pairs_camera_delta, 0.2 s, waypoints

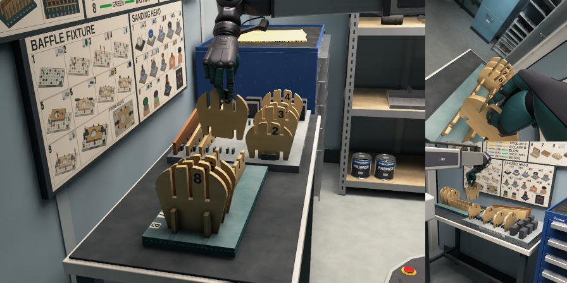R 38 -115 1081, 4 93 36, -25 36 -90, 3, tips 15 38 122, 23 58 122, 1 54 122, -8 28 64, -17 31 57. Base. Camera 518, -4 -93 -36

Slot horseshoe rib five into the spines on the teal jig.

position x=-11 y=+17 z=-40 rotation rx=-0.8 ry=-0.7 rz=+0.5 grip=-3 thumb thumb_x=+1 thumb_y=+19 thumb_z=-8 index index_x=-1 index_y=-6 index_z=-2 middle middle_x=+4 middle_y=-12 middle_z=-7 ring ring_x=+0 ring_y=+0 ring_z=-2 little little_x=+0 little_y=+0 little_z=+1 | base forward=+0 left=+0 turn_left=+0.0
